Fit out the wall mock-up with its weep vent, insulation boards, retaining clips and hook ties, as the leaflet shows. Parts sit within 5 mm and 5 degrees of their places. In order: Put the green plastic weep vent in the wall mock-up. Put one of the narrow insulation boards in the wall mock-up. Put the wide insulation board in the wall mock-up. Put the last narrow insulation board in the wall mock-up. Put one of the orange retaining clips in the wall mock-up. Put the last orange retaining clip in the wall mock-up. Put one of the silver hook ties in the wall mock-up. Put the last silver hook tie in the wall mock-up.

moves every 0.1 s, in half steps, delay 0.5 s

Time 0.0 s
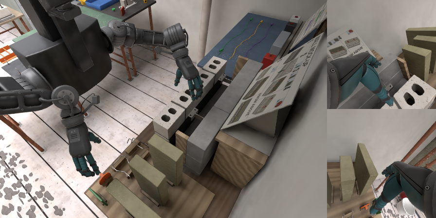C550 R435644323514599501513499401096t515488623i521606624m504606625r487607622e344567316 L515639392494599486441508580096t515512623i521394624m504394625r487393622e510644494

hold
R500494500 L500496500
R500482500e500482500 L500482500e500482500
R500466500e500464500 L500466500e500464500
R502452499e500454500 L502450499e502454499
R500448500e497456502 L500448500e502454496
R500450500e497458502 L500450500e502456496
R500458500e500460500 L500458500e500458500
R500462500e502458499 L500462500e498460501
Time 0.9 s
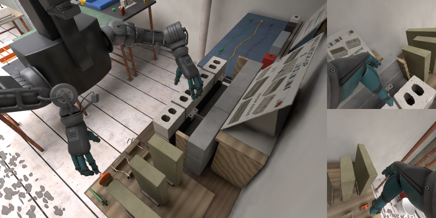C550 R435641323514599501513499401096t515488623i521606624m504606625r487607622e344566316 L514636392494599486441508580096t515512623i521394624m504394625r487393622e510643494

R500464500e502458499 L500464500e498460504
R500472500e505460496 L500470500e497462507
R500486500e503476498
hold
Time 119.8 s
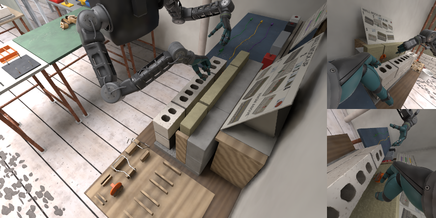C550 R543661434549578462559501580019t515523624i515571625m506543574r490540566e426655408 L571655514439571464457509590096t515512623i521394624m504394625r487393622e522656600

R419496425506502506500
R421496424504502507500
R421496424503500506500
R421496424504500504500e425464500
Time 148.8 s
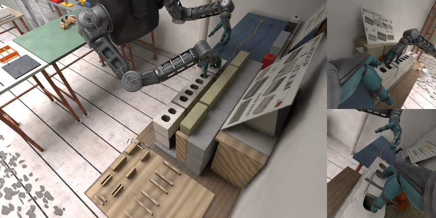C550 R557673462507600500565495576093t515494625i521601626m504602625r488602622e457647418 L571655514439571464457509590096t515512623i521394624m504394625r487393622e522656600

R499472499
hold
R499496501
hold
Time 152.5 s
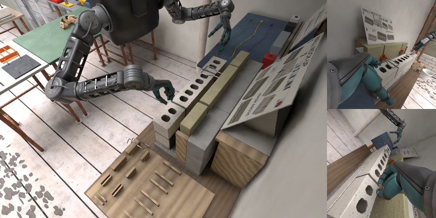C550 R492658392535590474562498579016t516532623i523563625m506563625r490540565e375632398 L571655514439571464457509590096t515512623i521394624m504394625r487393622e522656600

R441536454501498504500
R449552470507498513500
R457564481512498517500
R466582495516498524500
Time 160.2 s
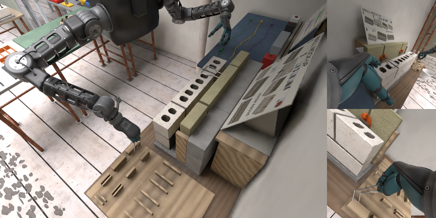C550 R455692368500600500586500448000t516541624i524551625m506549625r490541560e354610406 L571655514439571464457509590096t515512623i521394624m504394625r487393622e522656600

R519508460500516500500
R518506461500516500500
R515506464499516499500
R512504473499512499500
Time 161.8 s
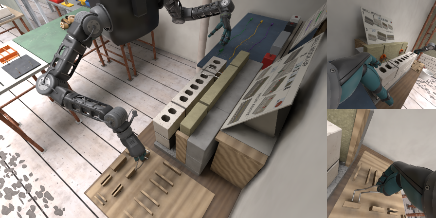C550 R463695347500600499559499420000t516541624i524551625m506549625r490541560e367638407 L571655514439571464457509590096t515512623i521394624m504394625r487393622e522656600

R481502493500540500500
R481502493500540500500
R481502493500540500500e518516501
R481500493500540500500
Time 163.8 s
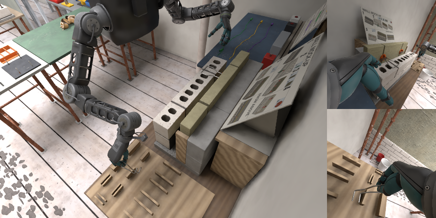C550 R443697339501600500428501431000t516541624i524551625m506549625r490541560e387656411 L571655514439571464457509590096t515512623i521394624m504394625r487393622e522656600

hold
hold
R500504500
R499510499
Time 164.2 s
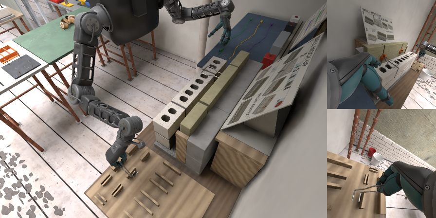C550 R440697338501600500416501446000t516541624i524551625m506549625r490541560e392657411 L571655514439571464457509590096t515512623i521394624m504394625r487393622e522656600

R499518499
R496522499
R493522502500496500500
R487518504500490500500
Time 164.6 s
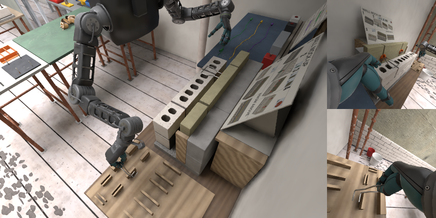C550 R440697338501600499415500447000t516541624i524551625m506549625r490541560e392657411 L571655514439571464457509590096t515512623i521394624m504394625r487393622e522656600

R482514507500486500500
R479512510500484500500
R478510512499482501500
R479510513499482501500
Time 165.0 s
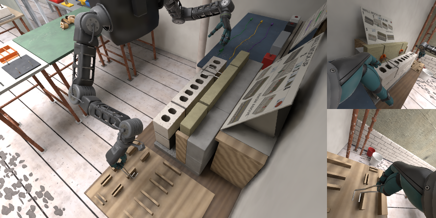C550 R440701338501600499415500447000t516541624i524551625m506549625r490541560e392658412 L571655514439571464457509590096t515512623i521394624m504394625r487393622e522656600

R479512513500484500500
R482516513501484501500
R483514512500486500500m500500499e465488508
R486512512500486500500
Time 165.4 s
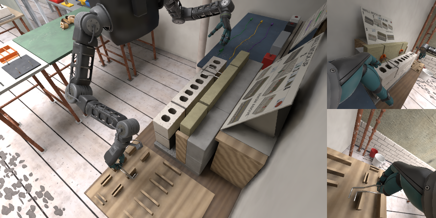C550 R436704339501600500420500439000t516541624i524551625m506549625r490541560e386658414 L571655514439571464457509590096t515512623i521394624m504394625r487393622e522656600

R487510507500490500500
R492506506500494500500
hold
hold
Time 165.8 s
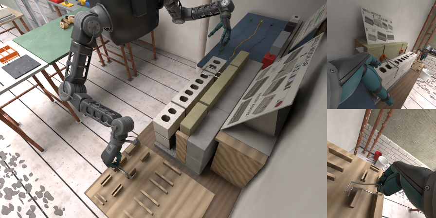C550 R432707342500600499428500430000t516541624i524551625m506549625r490541560e378657417 L571655514439571464457509590096t515512623i521394624m504394625r487393622e522656600

hold
R503502500
R509502503
R513502507500498500500
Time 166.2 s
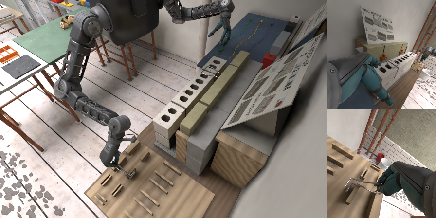C550 R429709344500600499434499425000t516541624i524551625m506550625r490541560e373655418 L571655514439571464457509590096t515512623i521394624m504394625r487393622e522656600

R514502508t500503499
R513506515501494499500t500504499i499498499m500498499
R513510521503492497500t500505499r500500499
R510512524501492499500t500506498i499497499m499497499
R510512524501492499500t500507498r500501498
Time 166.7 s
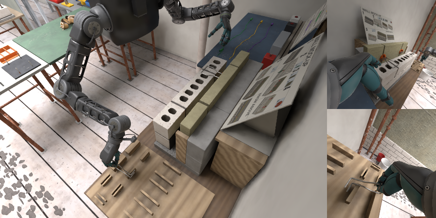C550 R430709344500600499434500425000t516541624i524551625m506550625r490541560e373655418 L571655514439571464457509590096t515512623i521394624m504394625r487393622e522656600

R510516521501492499500t500503499i500498499m500498499r500501498
R510518518501492499500t500502499m500499499r500500499
R509520517501494499500t500504499i499498499m500498499r500500501
R509520517501494499500t500507498i499496499m500497499r500500501
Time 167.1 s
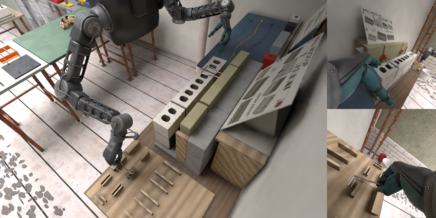C550 R433710347501600500437501422000t516542624i524551625m507550625r490541560e373656419 L571655514439571464457509590096t515512623i521394624m504394625r487393622e522656600

R509522517501494499500r500501499
R507522515501494499500m499495499
R504522513501494499500m499495498r500501498
R503522511501494499500
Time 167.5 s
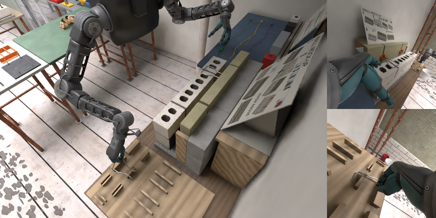C550 R435713352502600501442502419000t516542624i524551625m506549625r490542558e372656421 L571655514439571464457509590096t515512623i521394624m504394625r487393622e522656600

R502518510501494499500
R502512507
hold
hold
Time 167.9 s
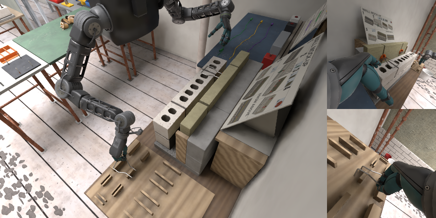C550 R437718355503600502445503416000t516542624i524551625m506549625r490543557e372658423 L571655514439571464457509590096t515512623i521394624m504394625r487393622e522656600

hold
R499502499
R497504497t500505498i499498499m500500499r500499502
Rt499501500i499500500m500503500r500499505
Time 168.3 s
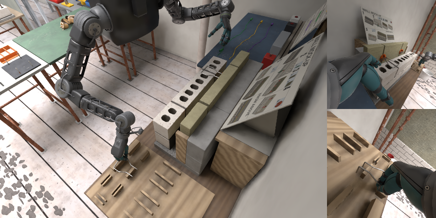C550 R437722358504600503448504414000t516542624i524551625m506548625r490543556e371658425 L571655514439571464457509590096t515512623i521394624m504394625r487393622e522656600

R497502500t499493500i501507500m500510501r500499505
Rt499486500i501514501m500517501r500499505
Rt499487500i500513500m500519501r500499504
Rm501517501r500498504
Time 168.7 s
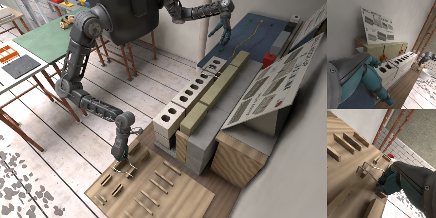C550 R437722357504600503448504414000t516542624i524551625m506547624r490543556e371658425 L571655514439571464457509590096t515512623i521394624m504394625r487393622e522656600

Rm501512501
Rm501509502
hold
R500492500m500504503
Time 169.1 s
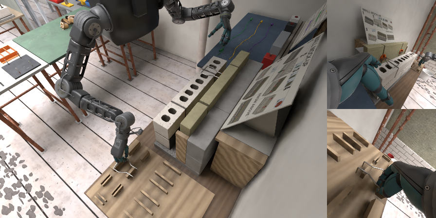C550 R437722357504600503448505414011t515533624i525560626m506558624r490542563e371658425 L571655514439571464457509590096t515512623i521394624m504394625r487393622e522656600

R500482500m500503503e493490490
R499470499500496500500t500501500m500498501
R500464497500492500500t500493500i500508500m500502499
R500468497503480500500t500481500i500520500m500514499
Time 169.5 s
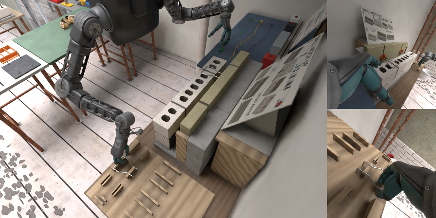C550 R437722357504600503448504414024t515528624i524565625m506569623r490540566e371658425 L571655514439571464457509590096t515512623i521394624m504394625r487393622e522656600

R501478496503466500500t500470500i500530500m500526499
R500488494504454501500t500470500i500529500m500528500
R501492493504448501500
R500496492503444500500
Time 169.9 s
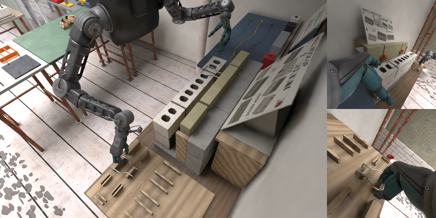C550 R437717357503600503450504414025t515528624i524566625m507571626r490540566e370656423 L571655514439571464457509590096t515512623i521394624m504394625r487393622e522656600

R500496492503442500500
R501496493503444500500e470438476
R503494491504444501500
R503494491504444501500
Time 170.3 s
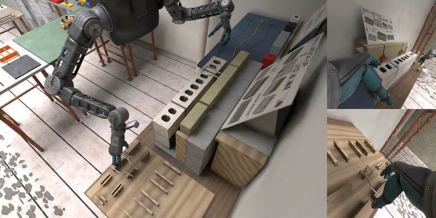C550 R437713356501600506474506404089t515495625i524600626m507599626r490540566e364650421 L571655514439571464457509590096t515512623i521394624m504394625r487393622e522656600

R501496493506444500500
R500498494506444500500
R500496492503444500500
R501496493503444500500
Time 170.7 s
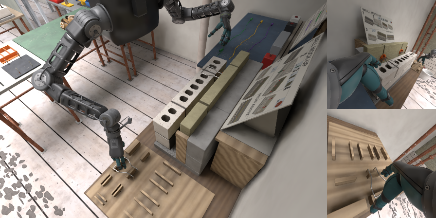C550 R437712355497600508520509402096t515491624i524603625m507604626r490540566e356636416 L571655514439571464457509590096t515512623i521394624m504394625r487393622e522656600

R501496493503444500500
R500498494501444499500
R500498494500442497500
R499502496501442496500
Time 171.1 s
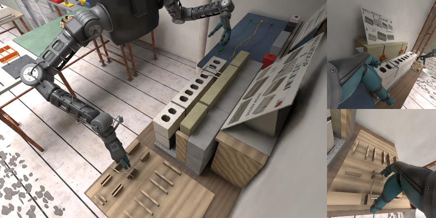C550 R437712353493599510558512419096t515491624i524603625m507604626r490540566e354625410 L571655514439571464457509590096t515512623i521394624m504394625r487393622e522656600

R497504497500444494500
R496506499497444494500
R496504499496442493500
R497506497496442493500
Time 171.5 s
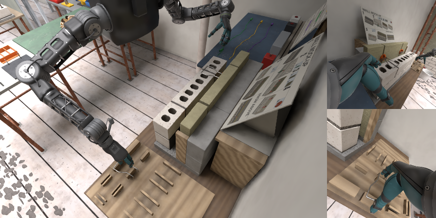C550 R437711352490599507585512449096t515491624i524603625m507604626r490540566e355621407 L571655514439571464457509590096t515512623i521394624m504394625r487393622e522656600

R496506496496444493500
R496506496497444494500
R496506496497442494500
R496506496497442494500
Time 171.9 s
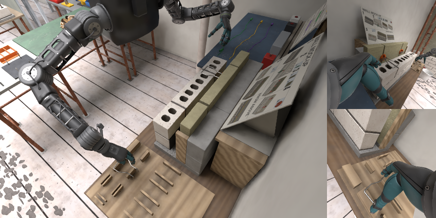C550 R436712351492600502599508487096t515491624i524603625m507604626r490540566e358626407 L571655514439571464457509590096t515512623i521394624m504394625r487393622e522656600

R496506496497444494500
R494506497497444494500
R494508497496444493500
R496506496496446493500
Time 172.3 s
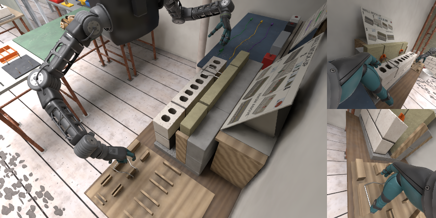C550 R436713350497600498597504522096t515491624i524603625m507604626r490540566e361632407 L571655514439571464457509590096t515512623i521394624m504394625r487393622e522656600

R496506496497450494500
R496504496497462497500
R497502497499476499500
R499502499500488500500
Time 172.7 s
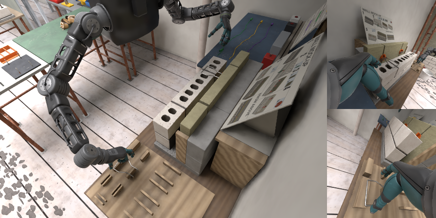C550 R435715349505600495577500564096t515491624i524603625m507604626r490540566e372638404 L571655514439571464457509590096t515512623i521394624m504394625r487393622e522656600

hold
R500500500
hold
hold
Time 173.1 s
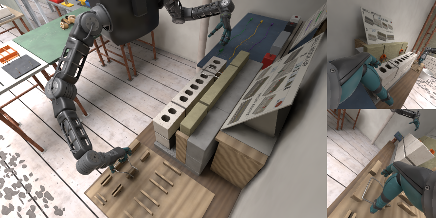C550 R434715349509599495557499582096t515491624i524603625m507604626r490540566e378640401 L571655514439571464457509590096t515512623i521394624m504394625r487393622e522656600

Rr500500501
Rt500499500i499501500m499501500r500498513
Rt500498499i498502499m498502499r498510539
Rt500498499i497502499m498502500r497547553
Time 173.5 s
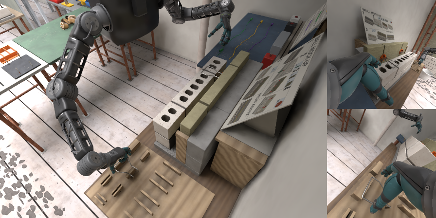C550 R435715349509599496554499584096t515491624i524603625m507604626r490540566e380640401 L571655514439571464457509590096t515512623i521394624m504394625r487393622e522656600

Rr496564539
Rm499501500r500547516
Rr501523500
Rr501511498
hold
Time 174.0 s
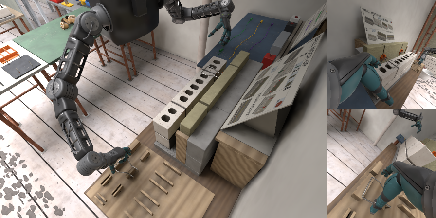C550 R434715348509599496555499584096t515489623i523604625m506605625r490538583e379640401 L571655514439571464457509590096t515512623i521394624m504394625r487393622e522656600

hold
hold
hold
hold
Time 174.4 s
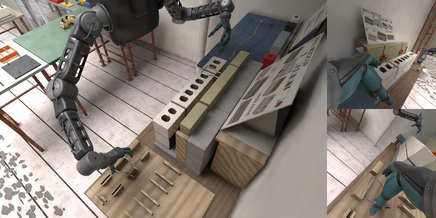C550 R434715348509599496555499584096t515488623i521605624m504606625r488599623e379640401 L571655514439571464457509590096t515512623i521394624m504394625r487393622e522656600

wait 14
R501514499501498499500
R504526499503496497500t500504501i500496501m500495500r500495500
R507536498t500508502i500493502m500498500
R507536498t500503501i500497501m500496500
R503530500
